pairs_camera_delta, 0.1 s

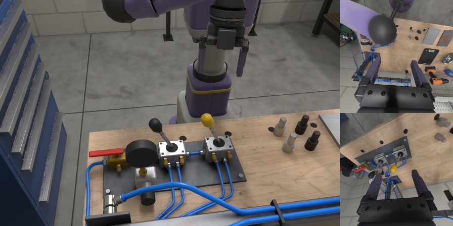R 105 -92 602, -4 86 50, 99 9 -7, 68. L 157 -256 442, -1 72 69, 99 -9 11, 68. Camera 1445, 1 -72 -69

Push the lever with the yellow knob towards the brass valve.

R: position x=-2 y=-25 z=-4 rotation rx=+1.4 ry=+3.5 rz=+3.6
